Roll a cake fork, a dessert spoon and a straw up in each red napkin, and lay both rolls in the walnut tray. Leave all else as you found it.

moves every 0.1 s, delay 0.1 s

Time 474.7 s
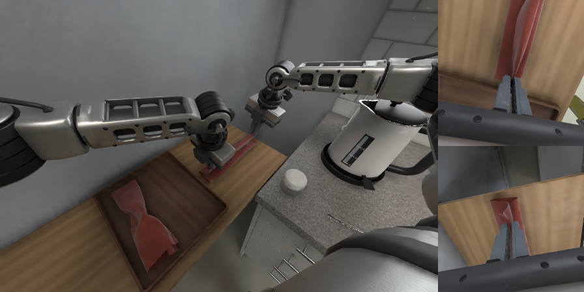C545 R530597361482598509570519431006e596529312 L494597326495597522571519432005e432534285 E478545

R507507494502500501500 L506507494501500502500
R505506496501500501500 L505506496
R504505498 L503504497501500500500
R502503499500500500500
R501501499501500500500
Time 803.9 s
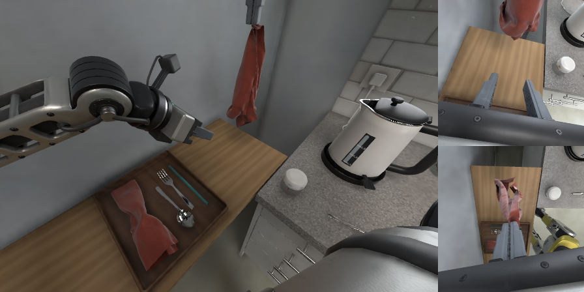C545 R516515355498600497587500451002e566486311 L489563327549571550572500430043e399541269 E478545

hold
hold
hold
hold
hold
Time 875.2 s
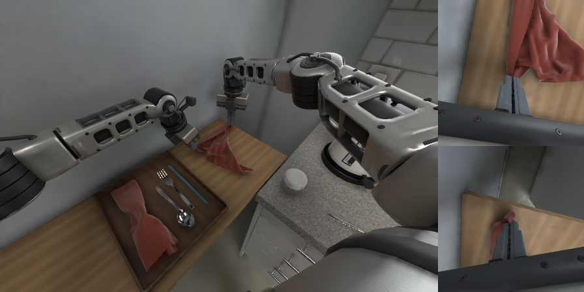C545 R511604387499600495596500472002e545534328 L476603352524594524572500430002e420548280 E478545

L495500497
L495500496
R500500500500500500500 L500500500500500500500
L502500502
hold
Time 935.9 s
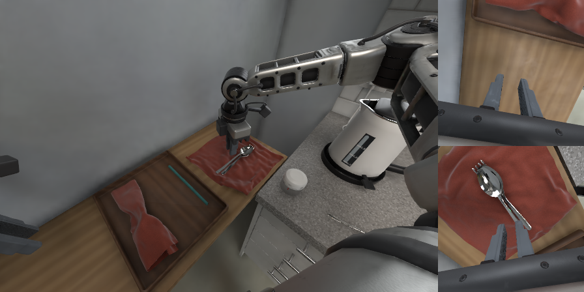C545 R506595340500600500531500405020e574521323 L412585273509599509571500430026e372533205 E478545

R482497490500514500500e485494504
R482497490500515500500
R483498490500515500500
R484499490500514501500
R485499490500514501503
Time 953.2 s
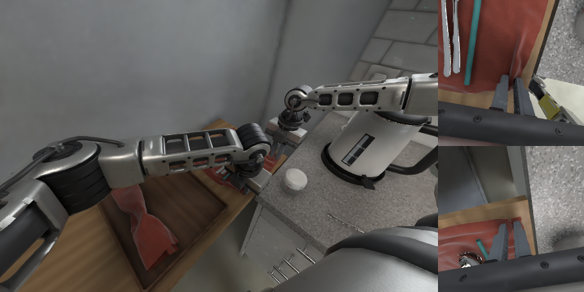C545 R548610347490599490571500430011e602529307 L517610315505599511571504430011e447548285 E478545

L497503503500499500500
R499503501500500500503
R499503501 L498503502
R499503502500500500497 L497503502500500501497
R499504501500500500497 L497503503
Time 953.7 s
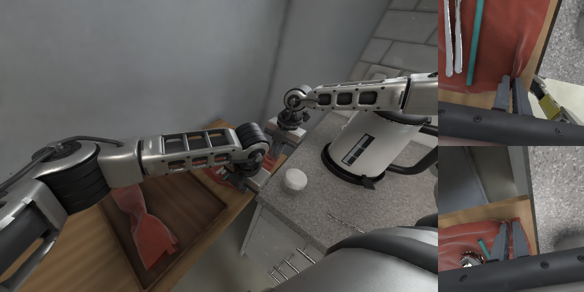C545 R548610348491599491571500430008e601529307 L516610315505599511572504430002e446548285 E478545

R499504501 L497503503500500500504
R500501501500500500504 L500500501
hold
hold
L500501500
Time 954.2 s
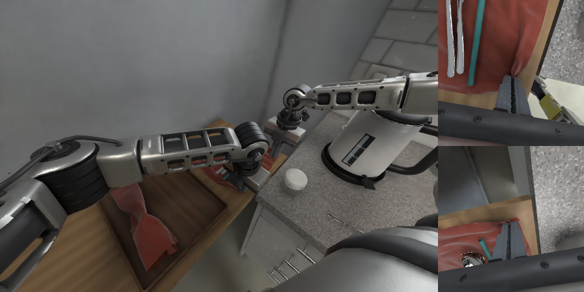C545 R547610348491599491571500430002e601529307 L516610315505599511571504430003e446548285 E478545

hold
R500501500500500500495 L500501500500500500495
hold
hold
hold
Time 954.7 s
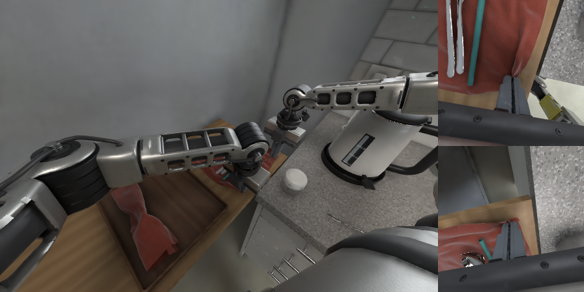C545 R547610348491599491571500430002e601529307 L516610315505599511571504430002e446548284 E478545

hold
hold
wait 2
R500499500 L500498501
R499497500 L499496501
R498493502499500501500 L498492501
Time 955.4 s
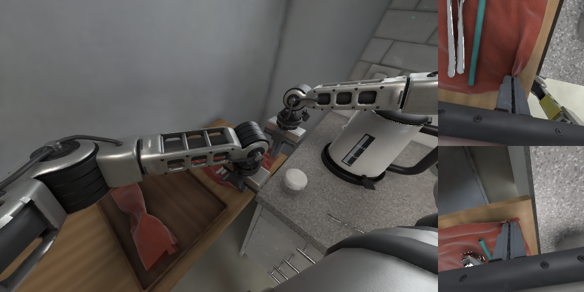C545 R547609348491599491571500430002e601529307 L516609315505599511571504430002e446548284 E478545

R497489504 L497490501500500499500
R496488505 L496488502500500498500
R496488504 L495487503
R495488504 L494487504499500498500
R495488505 L494489505499500498500
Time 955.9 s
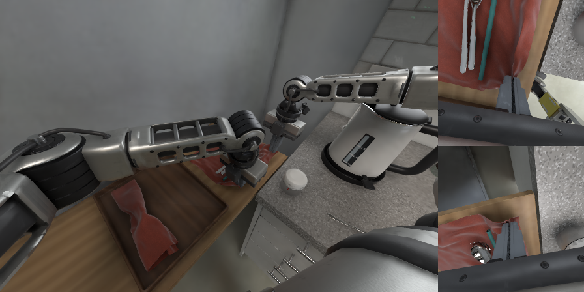C545 R545603350490599490571500430002e600527308 L514603317507599510572502430002e442545285 E478545

R494489506499500499500 L493490506499500497500
R493490507 L492490506499500497500
R492491507498500498500 L491491507499500497500
R492492508498500498500 L492492508499500497500
R492494509498500497500 L492494510499500496500
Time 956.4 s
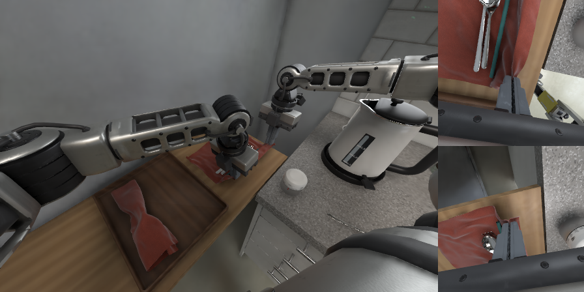C545 R541598354492599487571497430002e596526312 L509597320513599508571497430002e437544285 E478545

R491497509497500497500 L491496510499500495500
R491499509496500496500 L491498510498500495500
R491499509496500496500 L492499510497499494500
R492499509496500495500 L492500509497499494500
R493500508495500495500 L491500508497500494500
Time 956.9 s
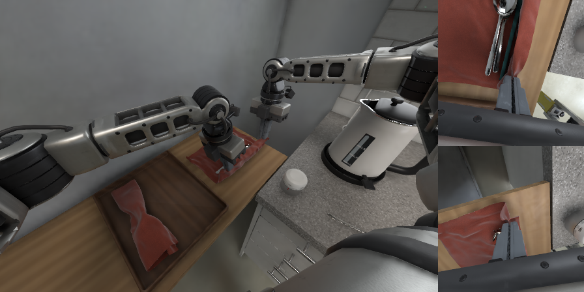C545 R537596359500598481571486430002e585525319 L505596326523597505571487431002e432545284 E478545

R494502507495500495500 L492500507497500493500
R494503506495500494500 L492502506496499493500
R493504506494500494500 L493504505495499493500
R493505506494500494500 L493505507495500493500
R494506505495499494500 L494506507496500493500
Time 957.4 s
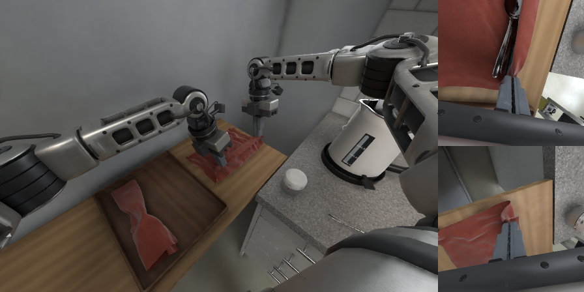C545 R533598362510595470568471433002e571527325 L501597329535593497569472433002e428549282 E478545

R494506505496500495500 L495506507496500494500
R494507506496500496500 L494507506496500495500
R494508506496500496500 L494508506497499496500
R494509506497500496500 L495509506498499496500
R495508506497500497500 L495509505498500496500
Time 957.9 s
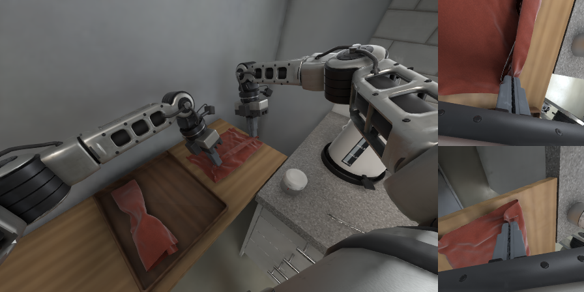C545 R530602366518591463565461435002e558532328 L497601333544589492566461436002e428553281 E478545

R497506504498500498500 L496507504498500497500
R498504502499500498500 L498506503
R499502501 L500503502499500499500
L500501500
hold
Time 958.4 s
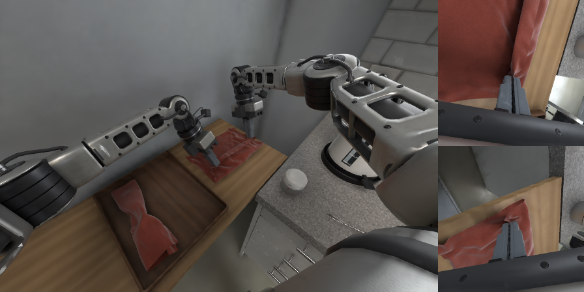C545 R528604367520590461564458436002e552534328 L496604334547587489565457437002e429554280 E478545

hold
hold
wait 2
R501500499 L501499499
R502499498 L503499497
R503498497 L504500496
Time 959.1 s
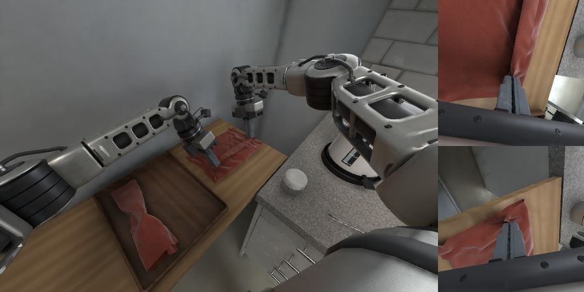C545 R529604366520590461564458436002e553534328 L497604333547587490565457437002e429555280 E478545

R503498496 L505500495
R503498496 L505500495
R504498496499500500500 L505500495
R504498496 L505499495
R504498496 L504499495
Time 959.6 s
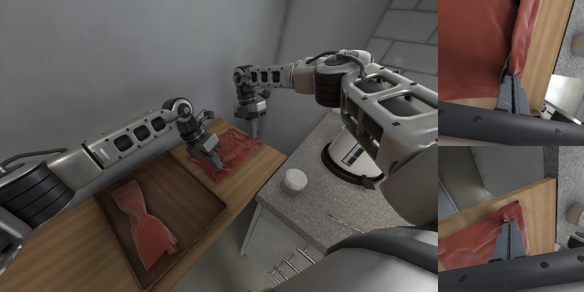C545 R531603364520590460564457437002e557532328 L500604331547588490565458437002e428555280 E478545

R504499497 L504499495
R503499498 L503500496
R502499498 L502500498
L501500499
hold
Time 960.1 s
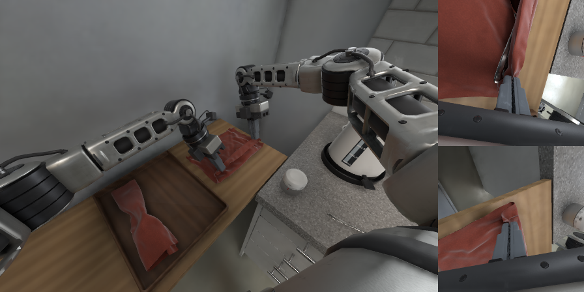C545 R532602363520589460564457437002e560531328 L501603329547588490565457437002e428555280 E478545

hold
hold
hold
R500500500500499500515 L500500500500500500514
R500500500500499500507e500496500 L500500500500500500507
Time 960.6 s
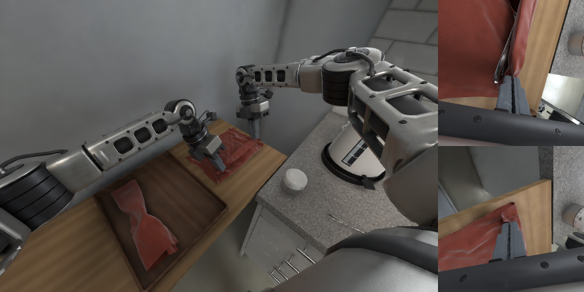C545 R532602363520589460565457437016e560531328 L501603329547588490565457437005e428555280 E478545

Re499496501
hold
hold
hold
hold
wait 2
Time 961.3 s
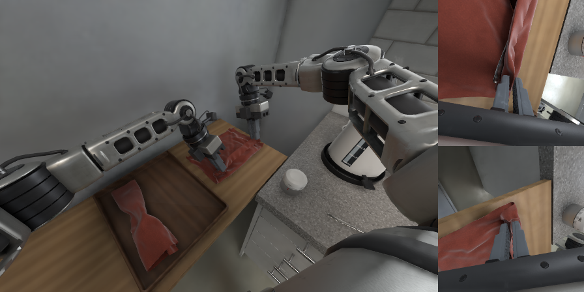C545 R532602363520590460565457437007e559531328 L501604329547587490565457437008e428556280 E478545

hold
hold
hold
hold
hold
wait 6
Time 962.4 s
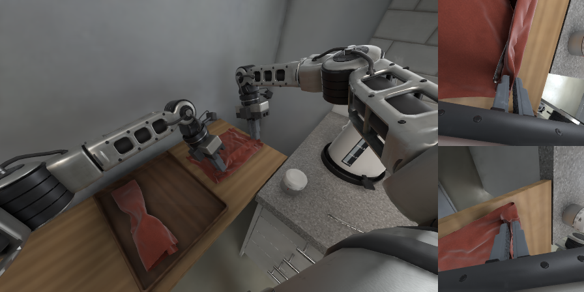C545 R532602363520590460565457437007e559531328 L501604329547587490565457437008e428556280 E478545

hold
hold
hold
hold
hold
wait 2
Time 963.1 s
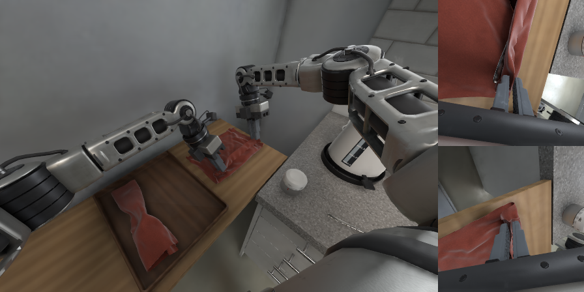C545 R532602363520590460565457437007e559531328 L501604329547587490565457437008e428556280 E478545

hold
hold
hold
hold
hold
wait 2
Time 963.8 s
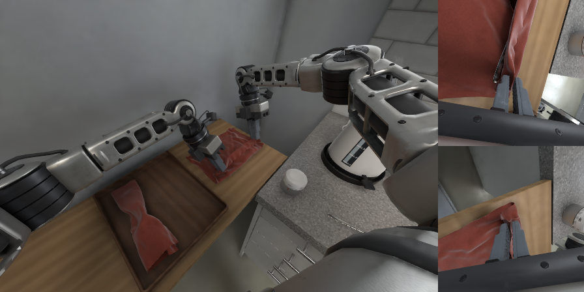C545 R532602363520590460565457437007e559531328 L501604329547587490565457437008e428556280 E478545

hold
hold
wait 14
R500500500500500500509 L500500500500500500508
hold
hold
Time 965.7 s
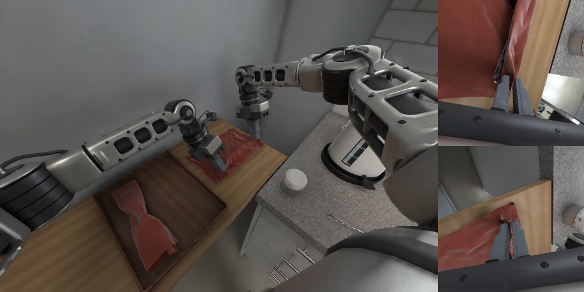C545 R532602363520590460565457437016e559531328 L501604329547587490565457437016e428556280 E478545

hold
hold
hold
hold
hold
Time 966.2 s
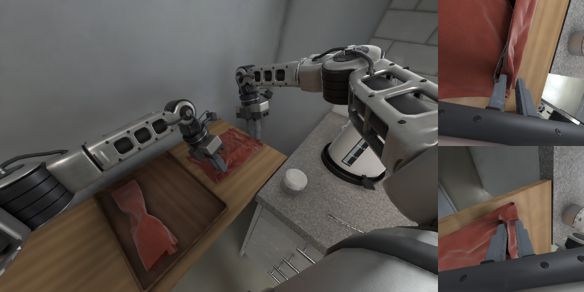C545 R532602363520590460565457437016e559531328 L501604329547587490565457437016e428556280 E478545

hold
hold
hold
R499498501501500501500 L500498500501500501500
R499496502501501501504 L499495501501500501505
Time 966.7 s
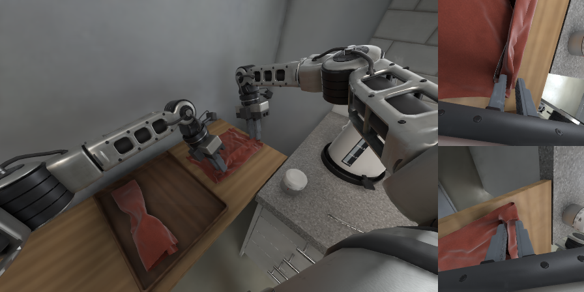C545 R532602363520590460565457437016e560530328 L501603329547588490565458437016e428555280 E478545

R499493503502501501500 L496493502501499501500
R497491504503500502500 L494492503502499502500
R496491506504500504500 L493491503503500504500
R495492507505500505500 L493491504504501505500
R494493508506500505500 L492492505505500506500
